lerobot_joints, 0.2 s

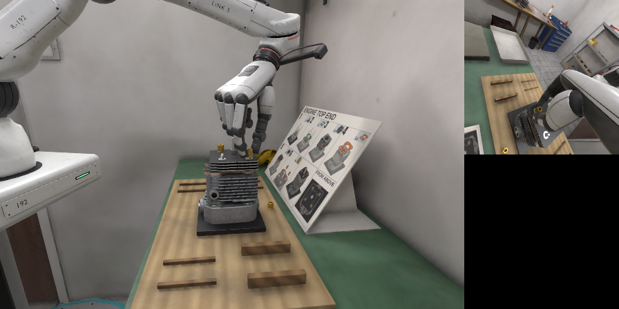R joints -21 43 67 -64 126 102, 626 121 1007, -1 1 -100, -57 -82 -1, 8, tips 21 45 176, 23 86 177, 10 63 90, -14 59 80, -31 58 73. Torso joints 549. Base. Camera 686 -410 1144, -18 94 -28, 98 18 -1
{"j1.pos": -20.9, "j2.pos": 42.5, "j3.pos": 67.4, "j4.pos": -64.2, "j5.pos": 126.0, "j6.pos": 102.2, "grip.pos": 6, "thumb_x.pos": 20.8, "thumb_y.pos": 45.1, "thumb_z.pos": 176.4, "index_x.pos": 22.5, "index_y.pos": 86.2, "index_z.pos": 177.5, "middle_x.pos": 9.5, "middle_y.pos": 63.1, "middle_z.pos": 90.0, "ring_x.pos": -14.4, "ring_y.pos": 59.5, "ring_z.pos": 80.3, "little_x.pos": -31.0, "little_y.pos": 58.5, "little_z.pos": 72.7, "t1.pos": 548.5, "forward.pos": 0.0, "left.pos": 0.0, "turn_left.pos": 0.0}

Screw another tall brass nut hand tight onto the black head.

{"j1.pos": -24.2, "j2.pos": 34.2, "j3.pos": 81.0, "j4.pos": -63.5, "j5.pos": 106.2, "j6.pos": 98.0, "grip.pos": 6, "thumb_x.pos": 21.1, "thumb_y.pos": 45.3, "thumb_z.pos": 176.5, "index_x.pos": 21.7, "index_y.pos": 87.4, "index_z.pos": 178.4, "middle_x.pos": 8.5, "middle_y.pos": 62.1, "middle_z.pos": 100.0, "ring_x.pos": -14.4, "ring_y.pos": 57.8, "ring_z.pos": 85.8, "little_x.pos": -30.0, "little_y.pos": 54.5, "little_z.pos": 78.7, "t1.pos": 548.5, "forward.pos": 0.0, "left.pos": 0.0, "turn_left.pos": 0.0}
